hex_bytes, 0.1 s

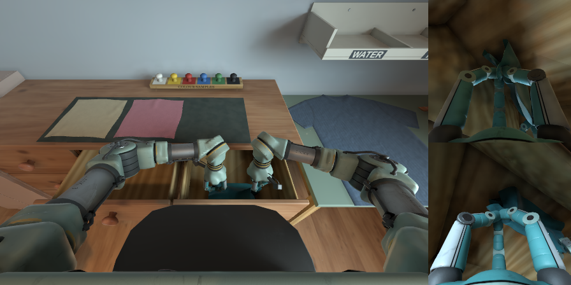R 179 658 302, 6 99 -13, -100 6 1, 0, tips 0 -5 141, 7 3 143, -8 2 143. L 3 674 301, 0 99 -14, 0 14 99, 0, tips 0 11 143, 5 -4 142, -5 -4 142. Base. Head 0 50. Camera 1388, 0 77 63, 100 0 0

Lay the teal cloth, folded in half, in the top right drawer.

7AC80783E8007BE805F5E8008008008008008008008008007FE84683B7CD8017FFFC2800800800800800800800800800800800800800800
